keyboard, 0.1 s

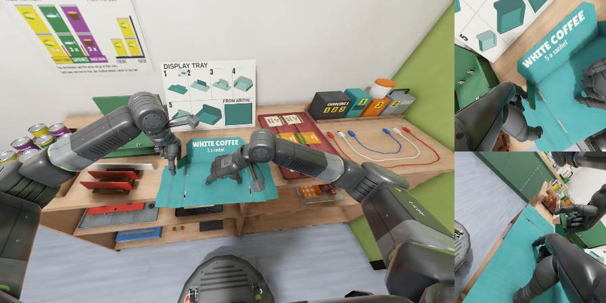R -13 482 284, -1 99 11, -100 -1 -2, 73, tips 15 -14 122, 15 104 124, 6 44 74, -10 40 66, -21 39 60. L -174 425 314, 1 89 -45, 6 -45 -89, 40, tips 15 -9 125, 14 -84 125, 6 -43 74, -10 -40 66, -21 -39 60. Base. Head -5 44. Camera 495, 0 74 67, 100 -1 0

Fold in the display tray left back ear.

R> x15 L> d7 w1 x1
